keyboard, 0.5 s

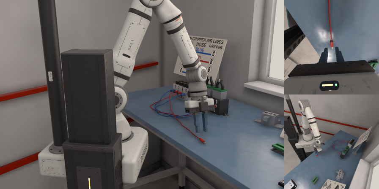R 233 483 1138, 8 97 -24, 95 0 31, 24. Base. Camera 539, -1 28 96, 100 2 0

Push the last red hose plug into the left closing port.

> d2 f34 w2 e1
